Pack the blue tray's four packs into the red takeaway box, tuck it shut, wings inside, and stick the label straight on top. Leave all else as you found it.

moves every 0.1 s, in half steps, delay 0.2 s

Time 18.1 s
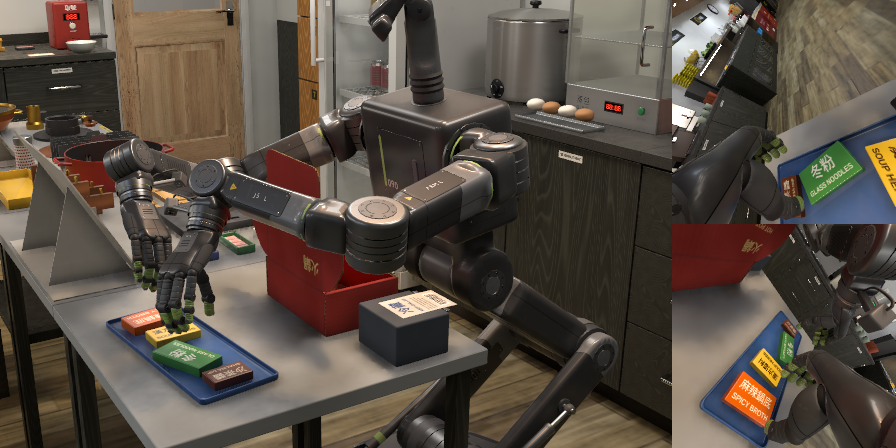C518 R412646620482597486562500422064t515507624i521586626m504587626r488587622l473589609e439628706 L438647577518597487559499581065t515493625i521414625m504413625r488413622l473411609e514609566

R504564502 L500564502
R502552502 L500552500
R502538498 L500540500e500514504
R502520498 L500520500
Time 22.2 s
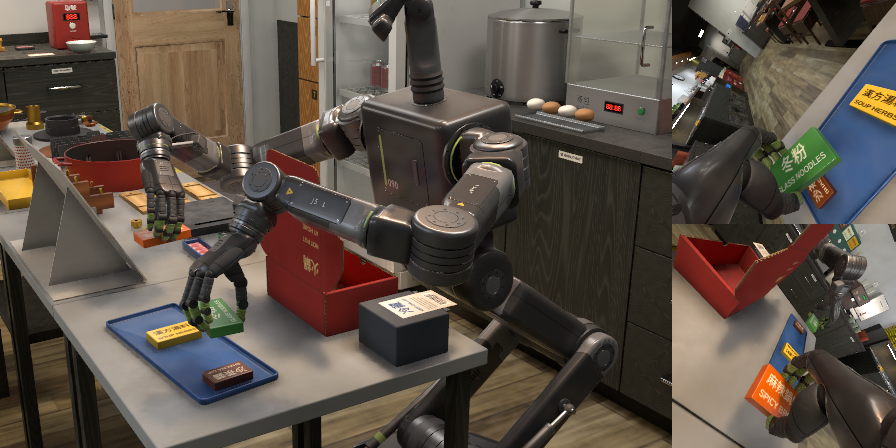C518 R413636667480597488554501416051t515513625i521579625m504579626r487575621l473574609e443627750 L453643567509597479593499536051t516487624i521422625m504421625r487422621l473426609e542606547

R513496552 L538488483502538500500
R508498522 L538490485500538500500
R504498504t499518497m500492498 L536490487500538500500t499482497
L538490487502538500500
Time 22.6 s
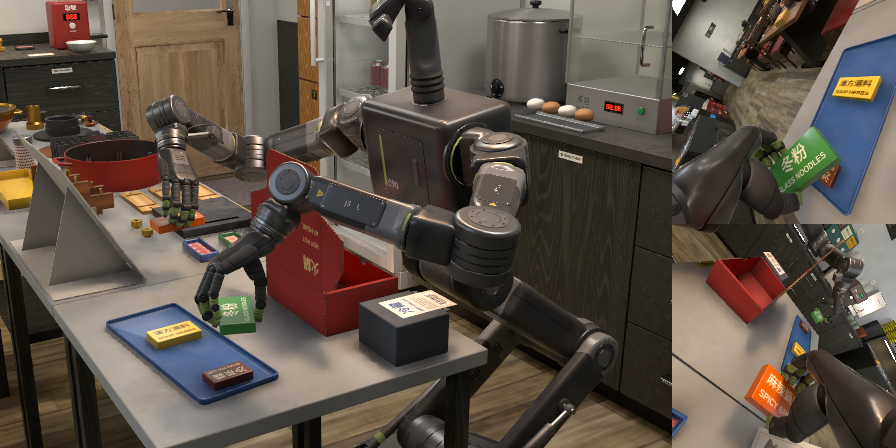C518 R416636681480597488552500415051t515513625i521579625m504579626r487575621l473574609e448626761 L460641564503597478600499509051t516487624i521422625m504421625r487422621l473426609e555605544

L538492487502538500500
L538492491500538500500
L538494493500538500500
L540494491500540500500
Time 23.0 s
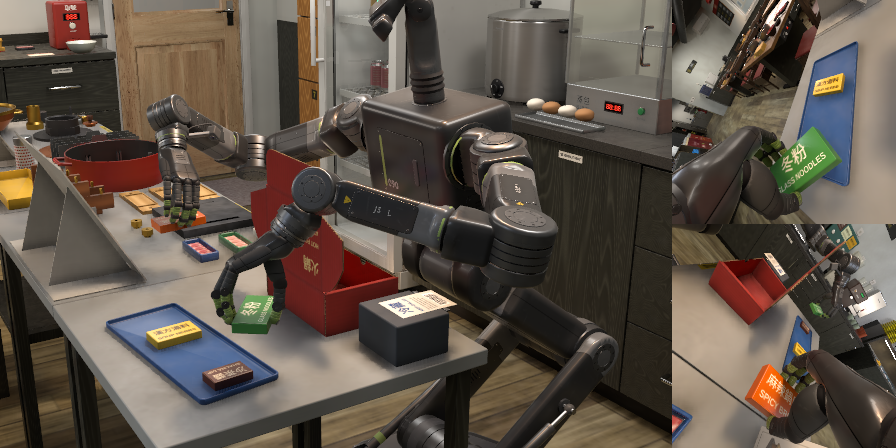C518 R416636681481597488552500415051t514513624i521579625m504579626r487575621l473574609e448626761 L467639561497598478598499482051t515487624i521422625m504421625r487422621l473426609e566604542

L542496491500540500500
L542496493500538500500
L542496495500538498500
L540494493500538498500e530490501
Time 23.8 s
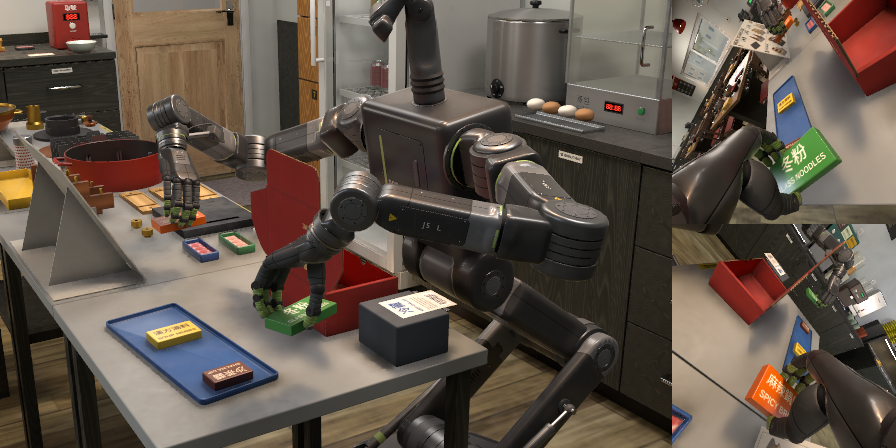C518 R416636681481597488552500415051t514513624i521579625m504579626r487575621l473574609e448626761 L483638558486597483574499433051t515487624i521422625m504421625r487422621l473426609e582603543

L534496495500534500500
L526496497500526500500
L516498500500516498500
hold
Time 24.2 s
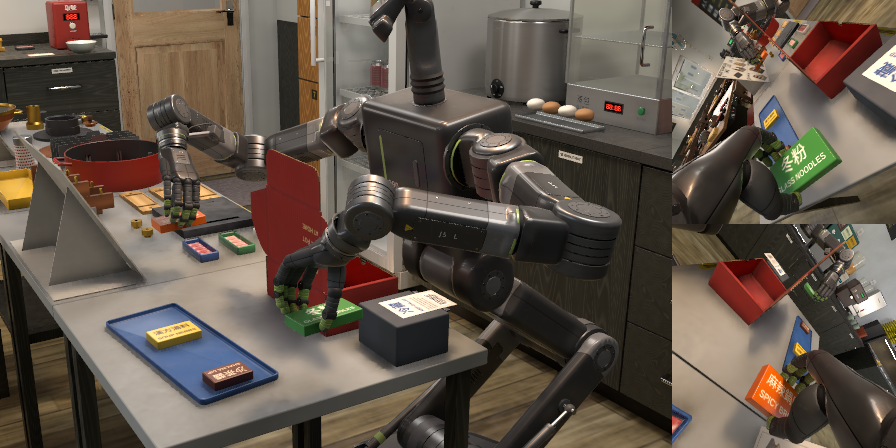C518 R416635681481597488552500415051t514513624i521579625m504579626r487575621l473574609e448626761 L490637556481597487555500416051t515487624i521422625m504421625r487422621l473426609e585603543

L504498502
hold
hold
hold
hold
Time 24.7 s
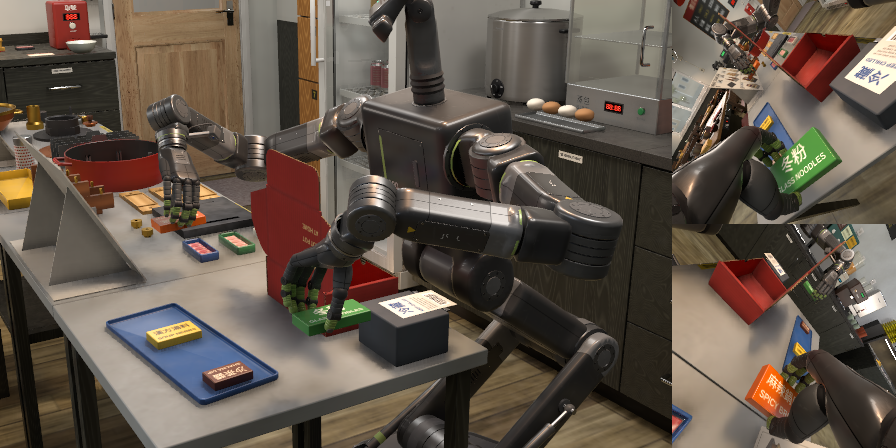C518 R416636681481597488552500415051t514513624i521579625m504579626r487575621l473574609e448626761 L491638556482598488550499414051t515487624i521422625m504421625r487422621l473426609e585603543

R500498504
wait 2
R502498502
hold
B499500500
B492500500
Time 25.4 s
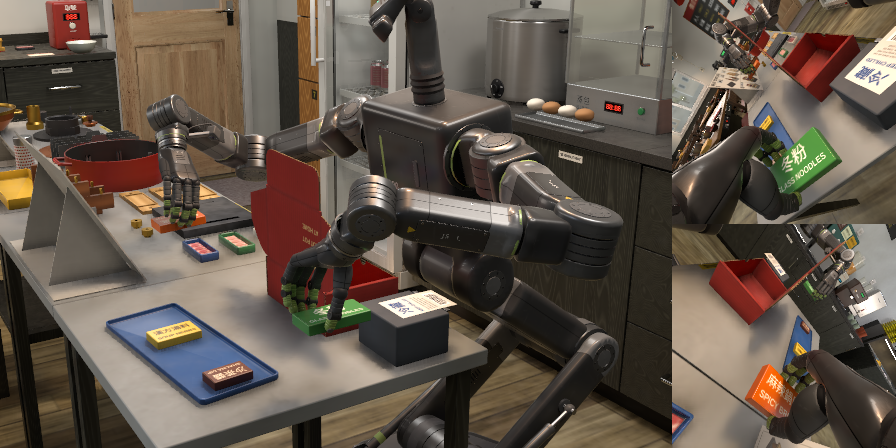C518 R416636681481597488552500415051t514513624i521579625m504579626r487575621l473574609e448626761 L491638556482598488551499414051t515487624i521422625m504421625r487422621l473426609e585603543

B479500500
Rt501519497i499490499r501499500 B464501501
B452501501
R508494504500502502500 B443502501
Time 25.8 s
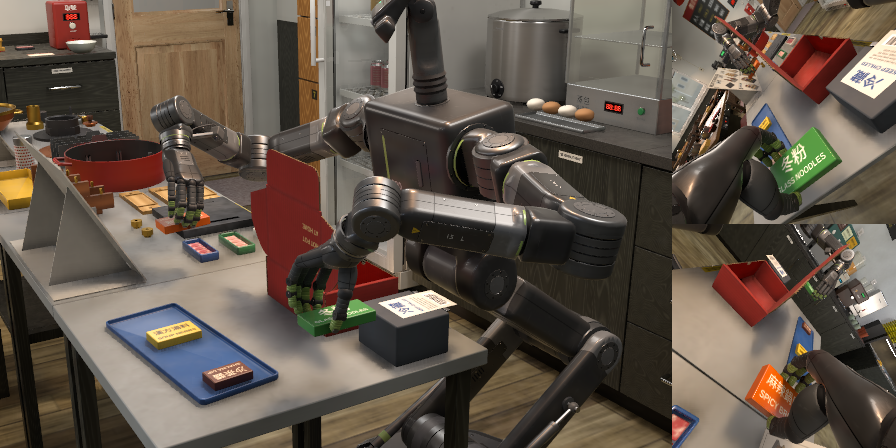C518 R422636684481598489552500415051t514513624i521579625m504579626r487575621l473574609e455626765 L497638560482598489551499414051t515487624i521422625m504421625r487422621l473426609e592603547

L502498500t501482498i499510499r501502500 B438502501
R498500498500500500500 B438501501
B444501501
B453501501
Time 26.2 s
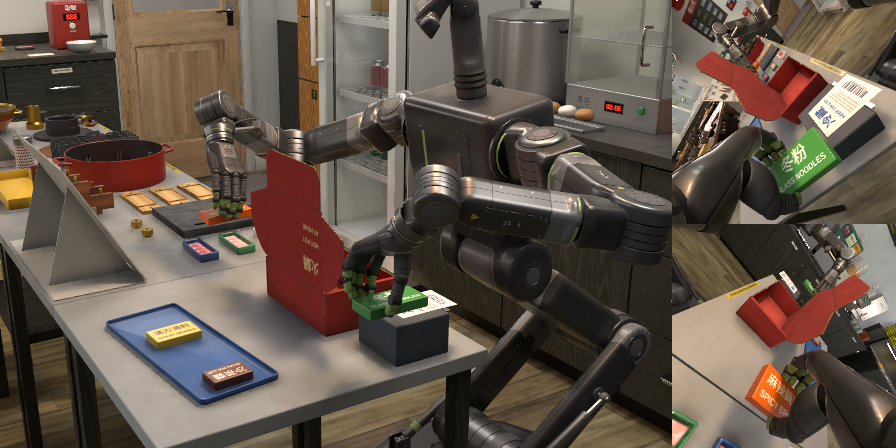C518 R444635696480597489552501414051t515513624i521579625m504579626r488575621l473574609e476626776 L520637572482598488551499414051t515487624i521422625m504421625r488422621l473426609e614603559

L496500500500500500500 B464501501
B479500500
hold
L494502496
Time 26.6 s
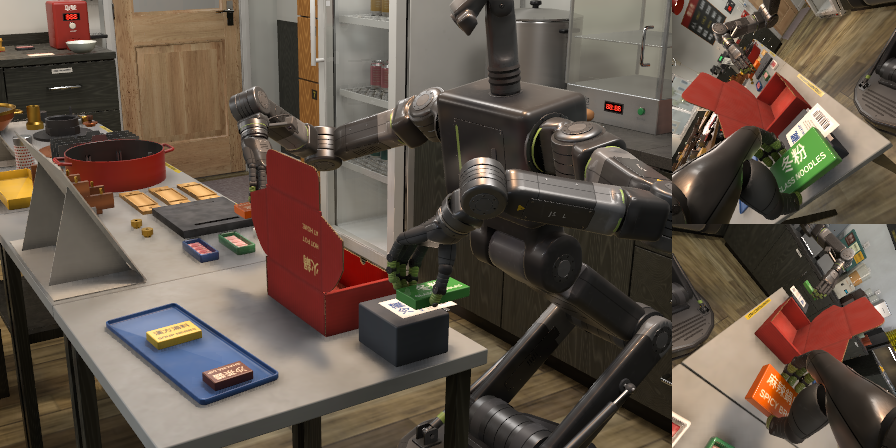C518 R459635704480597488552500415051t515513624i521579625m504579626r488575621l473574609e489626784 L534637580481597488551499414051t515487624i521422625m504421625r488422621l473426609e627603567

hold
hold
hold
hold
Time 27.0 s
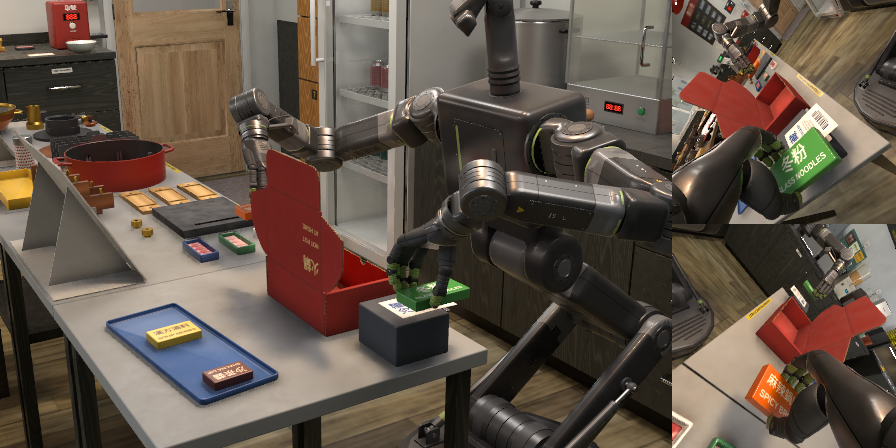C518 R457636703481597489552500415051t515513624i521579625m504579626r488575621l473574609e489626784 L532638579482598488551499414051t515487624i521422625m504421625r488422621l473426609e627603567

hold
hold
hold
hold
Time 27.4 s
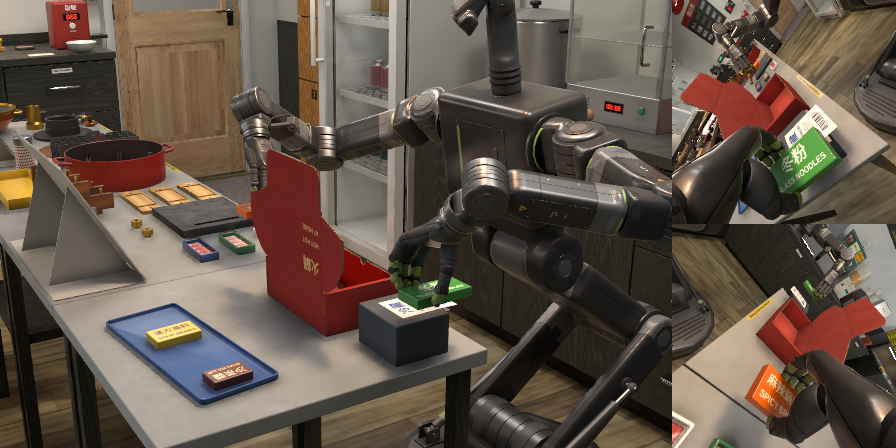C518 R457636704480597489552500415051t515513624i521579625m504579626r488575621l473574609e489626784 L533638579482598488551499414051t515487624i521422625m504421625r488422621l473426609e627603567

L480498528
L457498557
L439498583
L437498591
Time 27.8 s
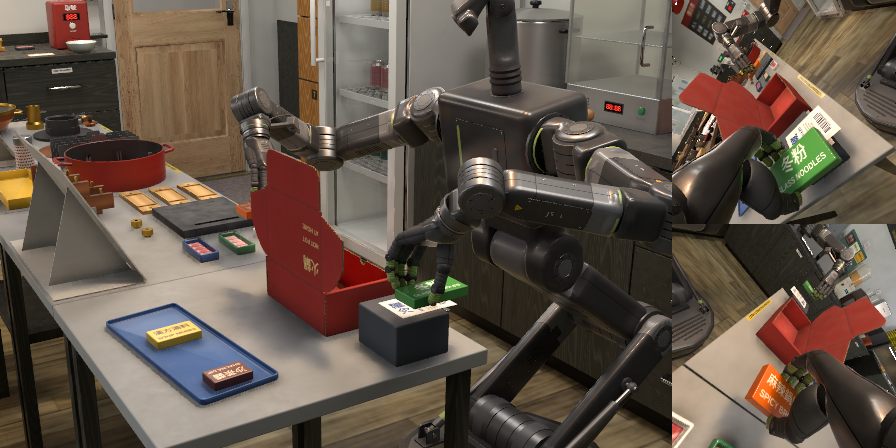C518 R458636704480597489552500415051t515513624i521579625m504579626r488575621l473574609e489626784 L529638585482598488551499414051t515487624i521422625m504421625r488422621l473426609e623604566

L441496595e424506497
L443494595e420502501
L437494595e410502505
L431496595e400504514
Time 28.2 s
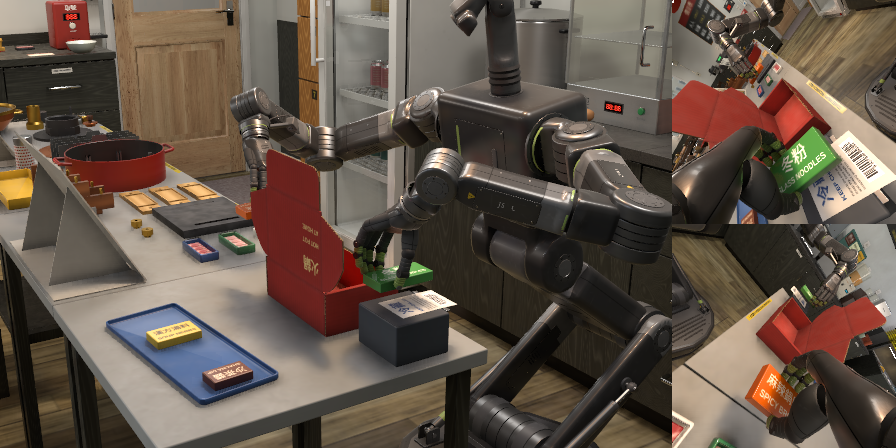C518 R457636704480597489552500415051t515513624i521579625m504579626r488575621l473574609e489626784 L516638603482598488551499414051t515487624i521422625m504421625r488422621l473426609e607605566

L429498593e398502520
L431498591e400500525
L435502593e400500533
L437506591e407502537
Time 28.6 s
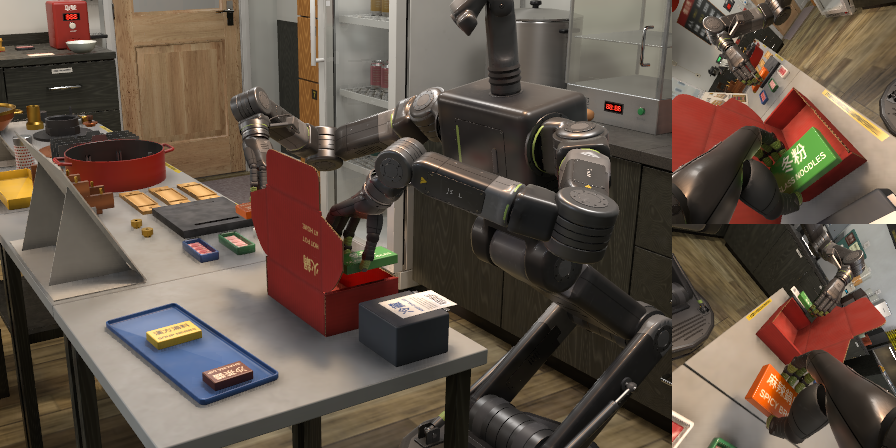C518 R457636704480597489552500415051t515513624i521579625m504579626r488575621l473574609e489626784 L502638623482598488551499414051t515487624i521422625m504421625r488422621l473426609e586606570

L451528573
L469558548
L482578520
L490586504
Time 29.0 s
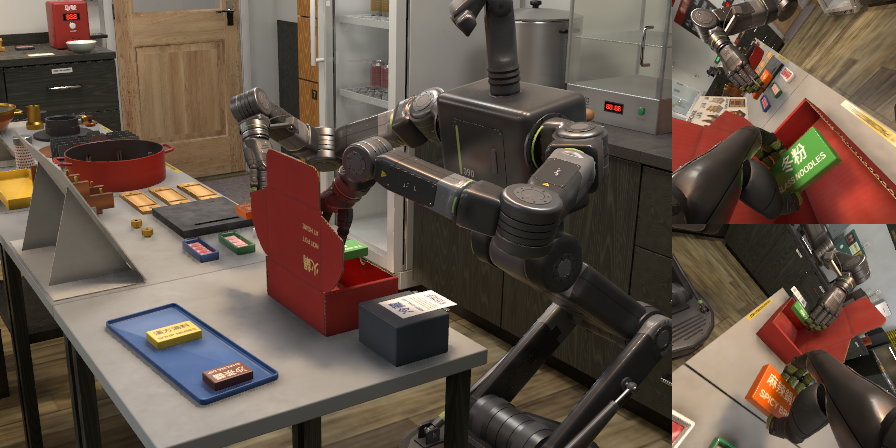C518 R457636704481597488552500415051t515513624i521579625m504579626r488575621l473574609e489626784 L491644638482598488551499414051t515487624i521422625m504421625r488422621l473426609e571608577

L496578498
L502566500
L504550500
L504536496
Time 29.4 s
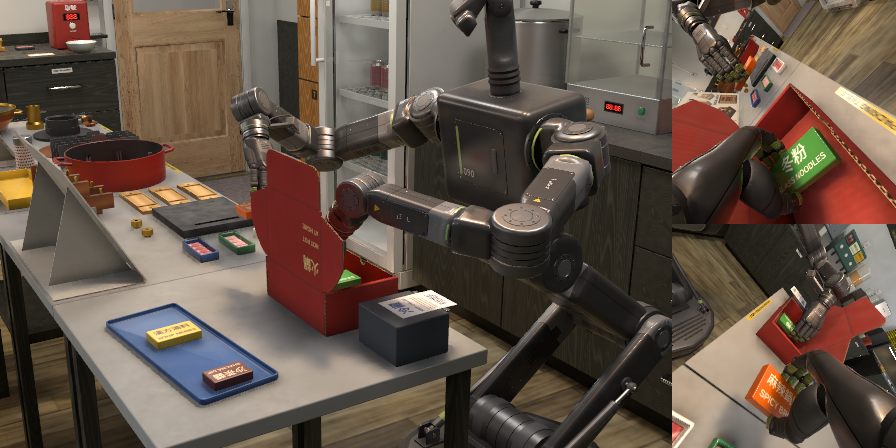C518 R457636704480597488552500415051t515513624i521579625m504579626r488575621l473574609e489626784 L489660639482598488551499414051t515487624i521422625m504421625r488422621l473426609e571617579

Rm501491498r499500500 L504518496
L504506498
hold
hold
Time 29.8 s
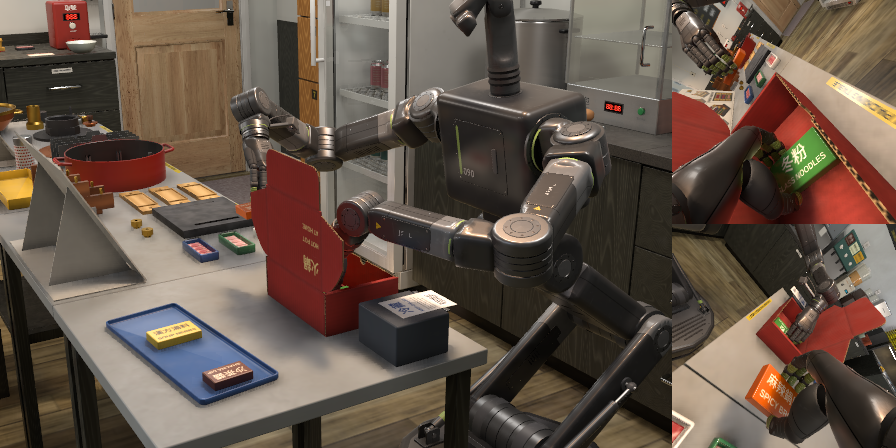C518 R457636704480597488552500415051t515513624i521579625m504579626r487575621l473574609e489626784 L489666639482598488551499414051t515487624i521422625m504421625r488422621l473426609e572620579

Lt500486498i500507499m500505499r500501500
Lt500495500i500503500m500502500
Lt500501500i500499500m500499500r500499500l500499500
Lt500501500i500499500r500498500l500498500
Lt500501500i500498500m500498500r500497500l500497500
Lt500502500i500498500m500497500r500497500l500497500
Lt500505500i500494500m500494500r500494500l500493500
Lt500507500i500491500m500492500r500491500l500488500
Lt500505500i500493500
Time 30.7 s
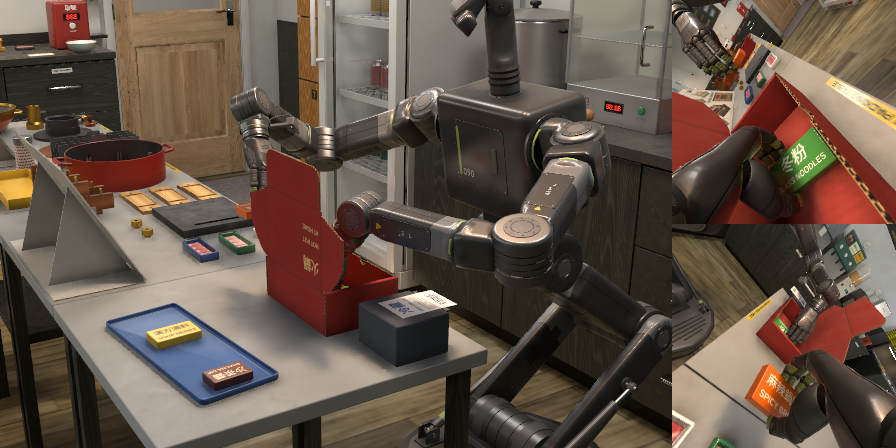C518 R457636704480597488552500415051t515513624i521579625m504579626r487575621l473574609e489626784 L490666639482598488551499414057t515491625i521419626m504418625r488419621l473422609e572620579

hold
Ll500497499
hold
Lt500499500
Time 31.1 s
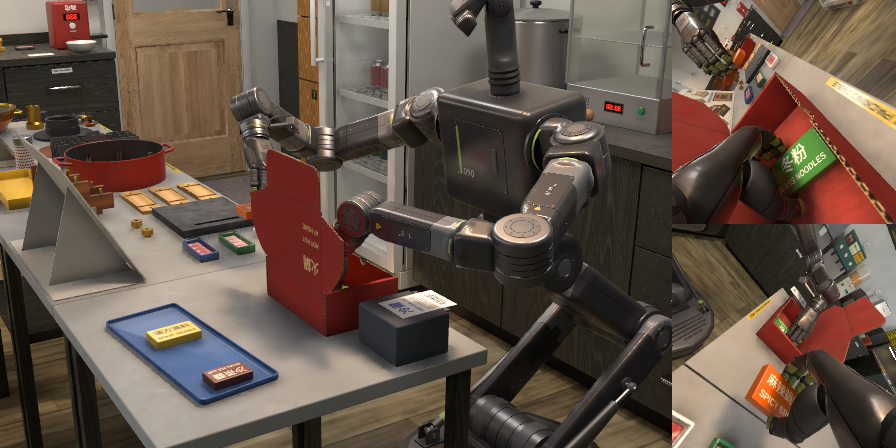C518 R457636704480597488552500415051t515513624i521579625m504579626r487575621l473574609e489626784 L489666639482598488551499414070t515496624i521411626m504411625r488410621l473409609e572620579

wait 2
R518498472 L502472500e496480496
R531498444 L502444500
R547498419 L504414500
R553498411 L510402498
R559500405 L520400486
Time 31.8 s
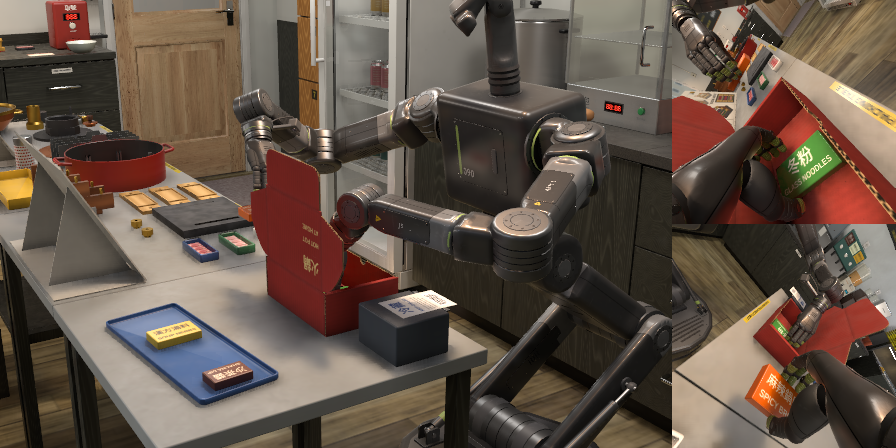C518 R461636697480597489552500415051t515513624i521579625m504579626r487575621l473574609e487628778 L489659639482598488551499414070t515496624i521411626m504411625r488410621l473409609e571614578

R559502405 L533414465
R561502407 L553448437
R561500407 L567478415e589488461
R559498407 L571496401502500498500e599494465
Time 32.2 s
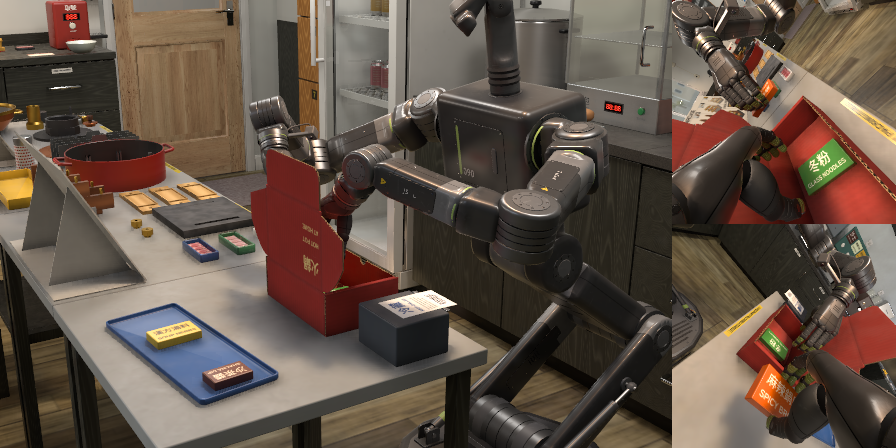C518 R472637677480597489552501415051t515513624i521579625m504579626r487575621l473574609e482632762 L494640634481598488551499414070t515496624i521411626m504411625r488410621l473409609e577607573

R559500407 L568494399
R557502407 L567496401
R553502409 L569496405500502498500
R547516417t499518497 L571496407
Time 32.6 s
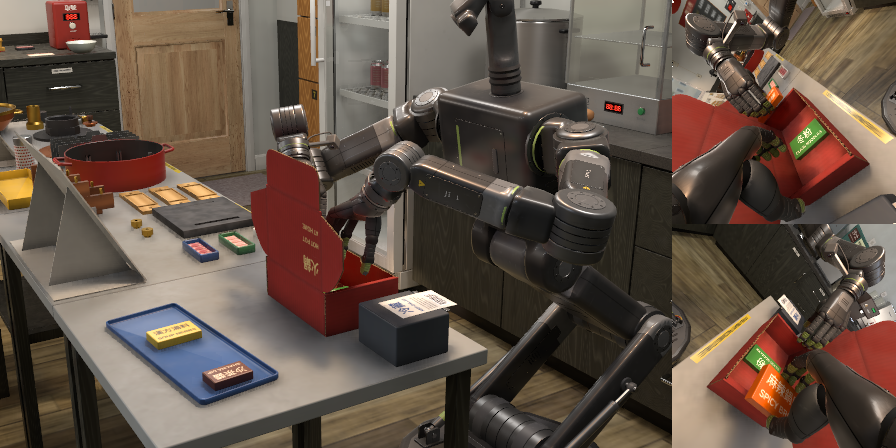C518 R484638658480597489552501415051t515513624i521579625m504579626r487575621l473574609e481633744 L508639614482598489551500414070t515496624i521411626m504411625r488410621l473409609e598606567

R541536429 L575498407500500498500
R525560458 L571498409e584486501
R512574484 L567496413
R500570500 L555494429500500498500
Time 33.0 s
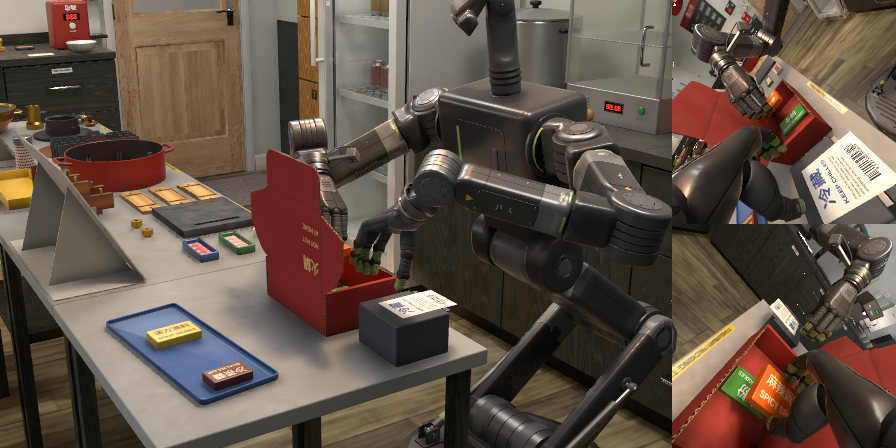C518 R493643641480597489552501415051t514513624i521579625m504579626r487575621l473574609e483637732 L523639594482598489550500414070t515496624i521411626m504411625r488410621l473409609e617605566

R496554502 L541494445
R496542502t501519498i500491499 L524496468
R498532504500500502500
R498516504
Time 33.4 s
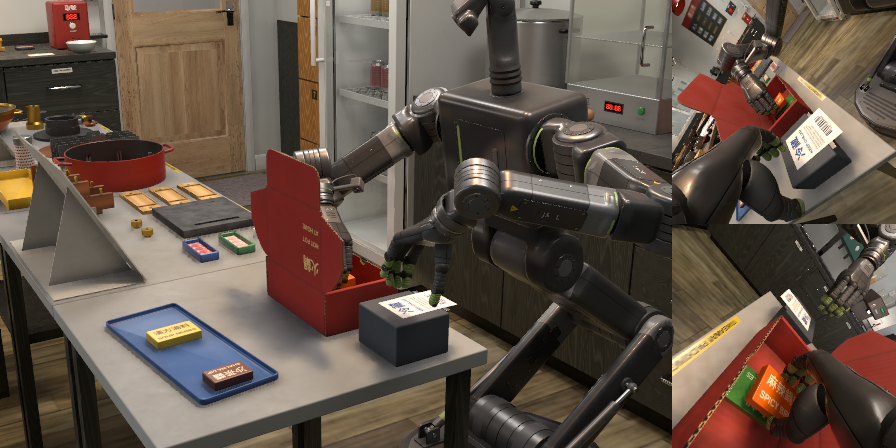C518 R493657640480597489552501415051t514513624i521579625m504579626r487575621l473574609e487643735 L533638580483598490550500414070t515496624i521411626m504411625r488410621l473409609e626603567

hold
hold
hold
hold
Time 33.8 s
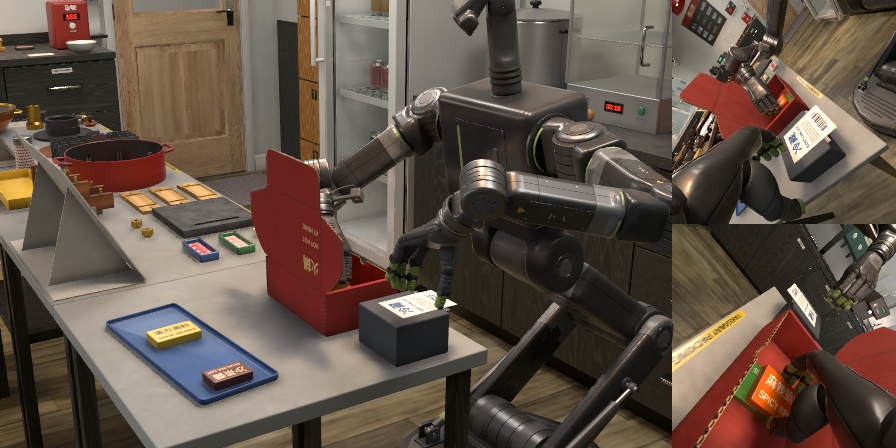C518 R493659640479597488552501415051t514513625i521579626m504579626r487575621l473574609e487643736 L533638579483598489550500414070t515496624i521411626m504411625r488410621l473409609e626603567

Rt502519497r501500501
L498496504
hold
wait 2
R500498502500500500500
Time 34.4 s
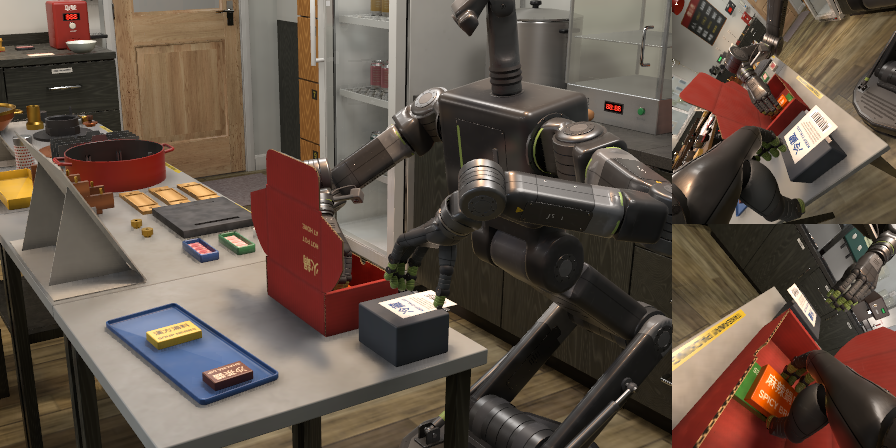C518 R493659640479597487552500415051t515513625i521579626m505579626r488575622l473574609e487643736 L533638580483598489551500414070t515496624i521411626m504411625r488410621l473409609e626603567

hold
hold
hold
R500498502500500500500
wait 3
Rt500513498i500493499m499494498
Rt500504500i500498500m500498500
Rt500499500i500501500m500501500l500501500
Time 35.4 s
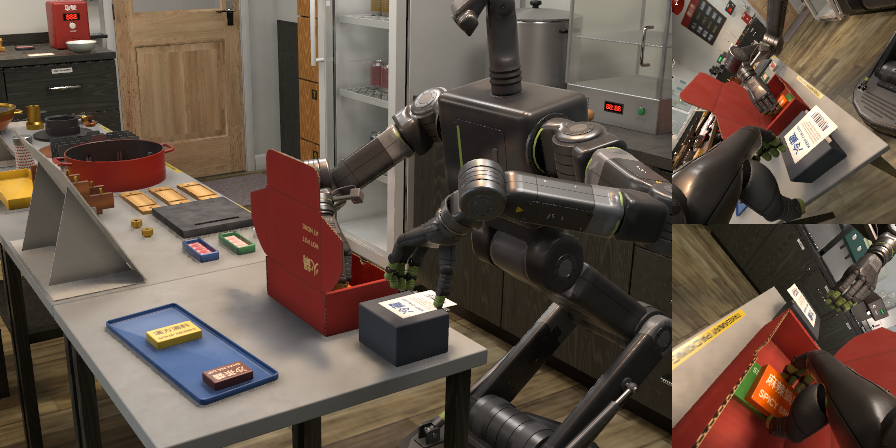C518 R492659640479597487552500415051t515513624i521579626m504579626r488575622l473574609e487644736 L533638580483598489551500414070t515496624i521411626m504411625r488410621l473409609e626603567

Rt500499500i500502500m500501500r500502500l500502500
Rt500499500i500502500m500502500r500503500l500503500
Rt500498500i500502500m500502500r500504500l500503500
Rt500494500i500506500m500506500r500509500l500508500
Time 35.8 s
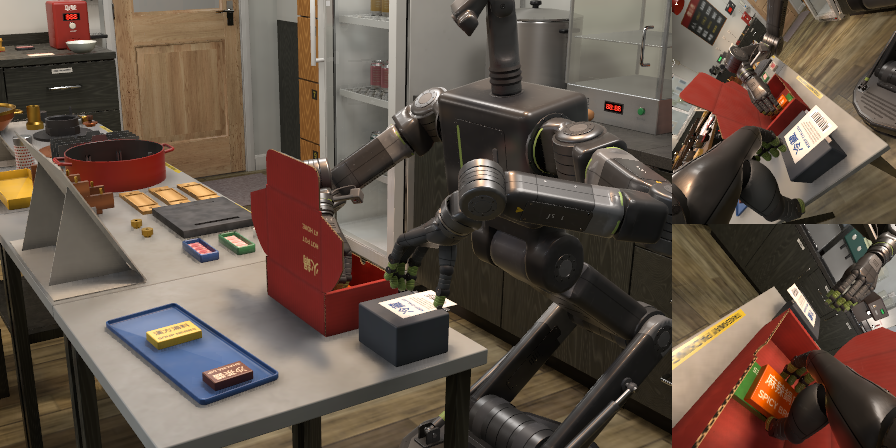C518 R492659640479597487552500415055t515511625i521581626m504581626r488576622l473576609e487644736 L533638580483598489551499414070t515496624i521411626m504411625r488410621l473409609e626603567

Rt500493500i500508500m500508500r500513500l500512500
Rr500510500
Rt500498500
hold
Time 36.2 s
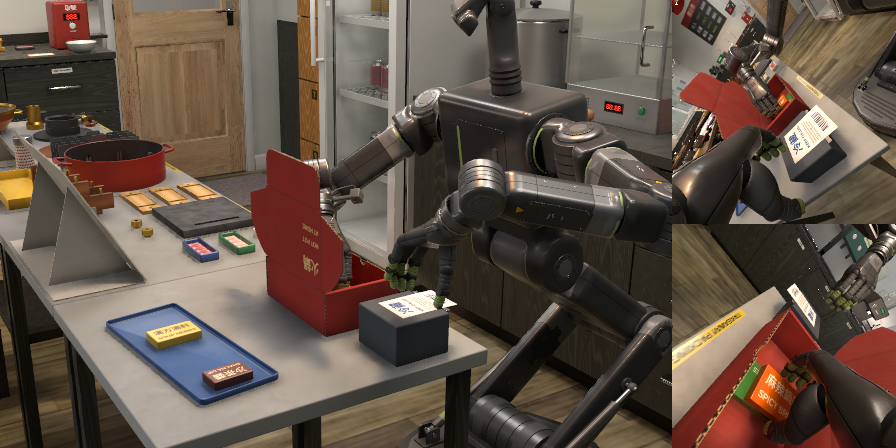C518 R492659640479597487552500415069t515504625i521589626m504589626r488589622l472588609e487643736 L533638580483598489551500414070t515496624i521411626m504411625r488410621l473409609e626603567

Rl500501500
hold
Rl500502499
hold
R502492502
R504474504502502498500l500499500
R506450508l501498501
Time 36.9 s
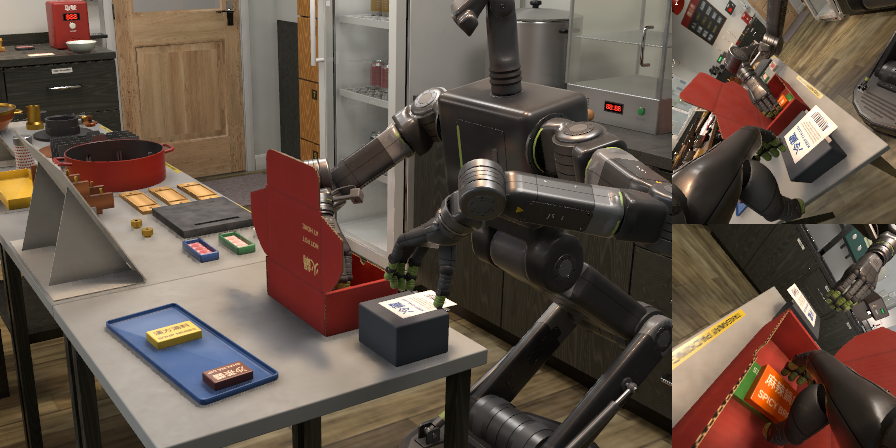C518 R492659640479597487552500415070t515504625i521589626m504589626r488590622l472591608e487643736 L533638580483598489551500414070t515496624i521411626m504411625r488410621l473409609e626603567

R508422510
R506406514
R491414536l500502500
R469436562
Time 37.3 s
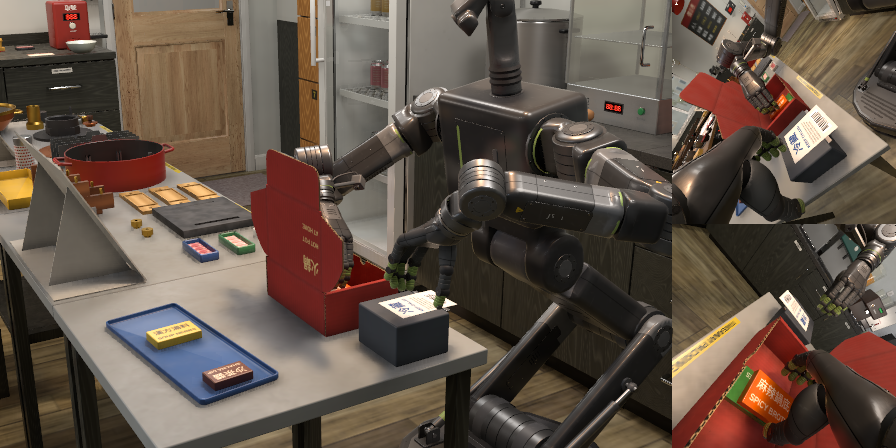C518 R494648641480597488552500414070t515504625i521589626m504589626r488590622l473590609e483637733 L533638580483598489551500414070t515496624i521411626m504411625r488410621l473409609e626603567

R451464585
R445486595502500498500
R445496599
R445496599
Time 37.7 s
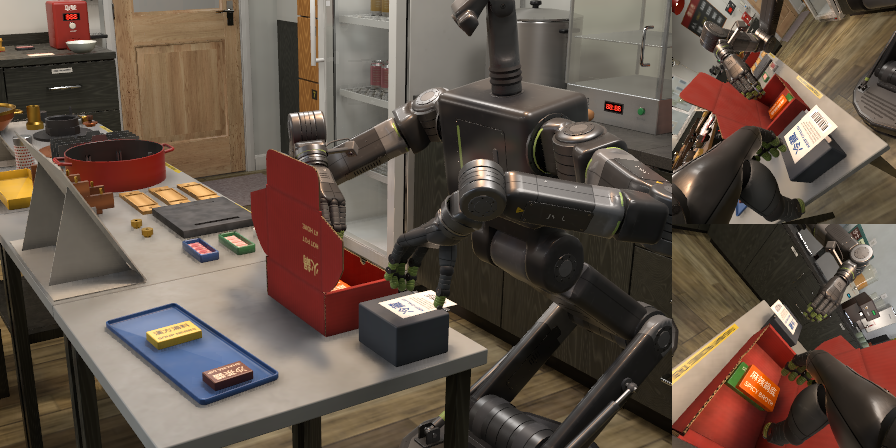C518 R487637654480597488552500414071t515504625i521589626m504589626r488590622l473590609e481633746 L533638580483598489551500414070t515496624i521411626m504411625r488410621l473409609e626603567

R445498595
R443500595
R441500595
R437498597
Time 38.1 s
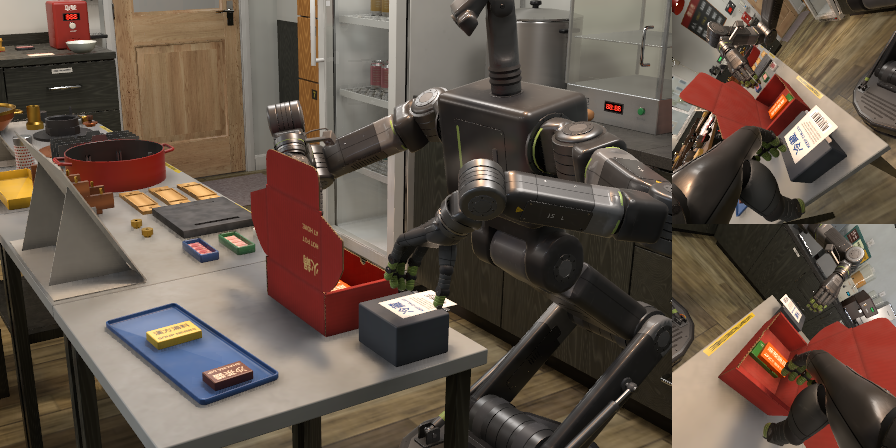C518 R476636674480597489552501414070t515504625i521589626m504589626r488590622l473590609e483631764 L533638580483598489551500414070t515496624i521411626m504411625r488410621l473409609e626603567

R437496597502500498500
R443496593
R455498579
R467498559
